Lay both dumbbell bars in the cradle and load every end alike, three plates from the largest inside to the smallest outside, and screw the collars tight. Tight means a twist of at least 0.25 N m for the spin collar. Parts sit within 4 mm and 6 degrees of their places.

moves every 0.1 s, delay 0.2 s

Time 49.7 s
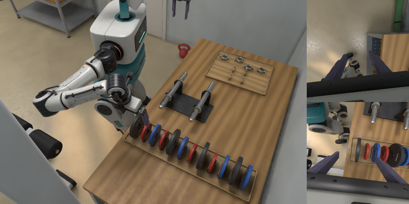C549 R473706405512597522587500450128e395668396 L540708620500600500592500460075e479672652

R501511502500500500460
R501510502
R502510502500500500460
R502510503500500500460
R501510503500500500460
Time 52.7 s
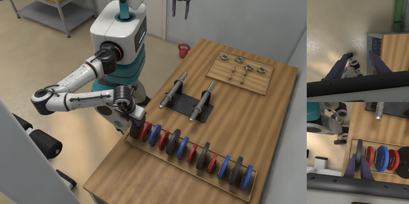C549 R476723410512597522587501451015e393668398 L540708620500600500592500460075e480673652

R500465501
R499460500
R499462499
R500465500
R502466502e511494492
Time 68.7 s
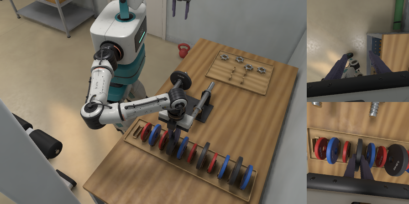C549 R517723388500600500587500450015e443667381 L540708620500600500592500460075e480673652

hold
hold
R501493500
R501484500
R501472500
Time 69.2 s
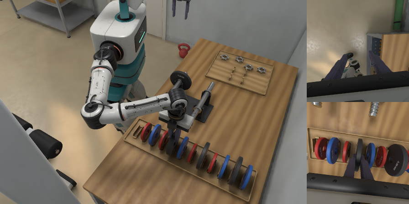C549 R517723388499600500587501450015e443667381 L540708620500600500592500460075e480673652

R500464501
R501459501
R501460501e508488501
R501462501
R501464502
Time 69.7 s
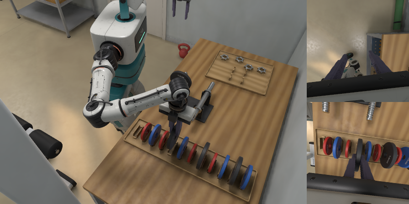C549 R518706388500600500587500450015e447663381 L540708619500600500592500460075e479672652

R504467507500501500500
R508470513500503499500e512485504
R511476520500508498500e511484504
R514482525500514498500e513488504
R518490532500516498500e517491505
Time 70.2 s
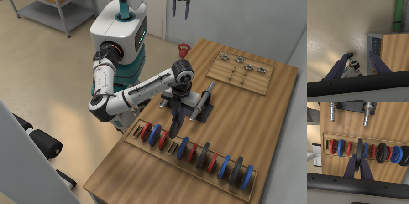C549 R521691393501600500583499445015e453656382 L540708620500600500592500460075e480672652

R522495536500517497500e520493506
R524497538501518497500e522492507
R523497538501518498500e523491508
R522497537501517498500e524491510
R522496537501517497500e523491511
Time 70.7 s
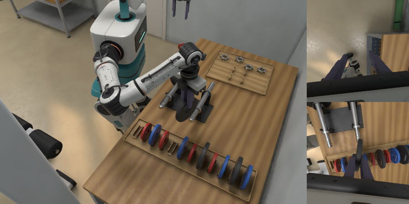C549 R533690412505600500560497420015e465652386 L540708620500600500592500460075e479672652

R522495537501518497500e524491513
R522494537501517497500e525490515
R523495537501517497500e526490517
R524495537501518497500e526489520
R524495537501518497500e527489522
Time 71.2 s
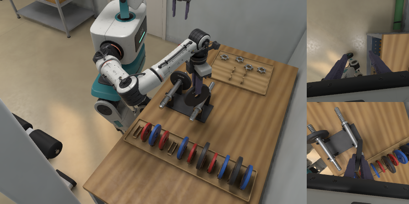C549 R545690432510600499530496405015e480647394 L540708620500600500592500460075e479672652

R524495537500517497500e526490524
R524495538500517496500e526490527
R524496538501517497500e525491529
R524496538501517497500e523491531
R522497536500518497500e522492532
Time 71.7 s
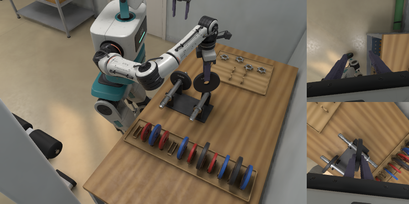C549 R559689453514599496496496400015e495642409 L540708620500600500592500460075e479672652

R522496536500518496500e520493534
R522496536501517496500e518494536
R521497535501517496500e517495538
R520498533501517497500e515496538
R516504526500514497500e511500530
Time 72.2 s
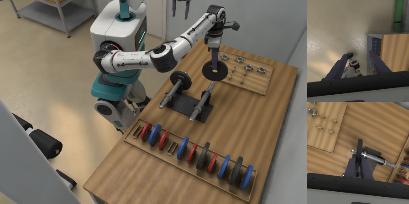C549 R572690473516598492463498407015e507639429 L540708620500600500592500460075e479672652

R511511518500510497500e508505518
R505520509500505498500e505509505
R500526503e503511497
R498529499e502512493
R497528497500500500500e502512491
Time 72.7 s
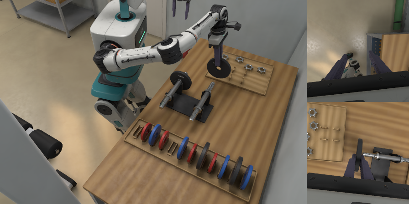C549 R577700482518598490448500415015e512643437 L540708620500600500592500460075e479672652

R496527497e501512492
R496526498e501512494
R497520499e501509496
R499511499e501505497
R499503499e500502499
